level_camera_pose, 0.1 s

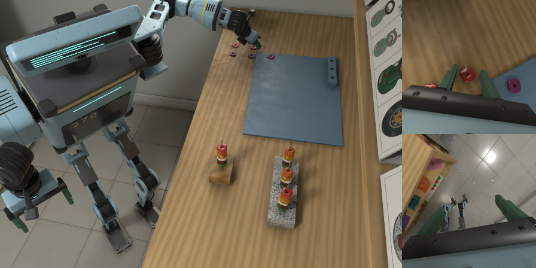R -421 812 454, 0 100 0, -78 0 -63, 110. L 200 1031 1428, 43 82 38, 66 1 -75, 48. Base. Camera 1055, -3 76 65, 100 4 0
R395703363500600500422500437110 L550758607543582538566501425048 B500500500

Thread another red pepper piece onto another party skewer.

L550759607543582538566500425048
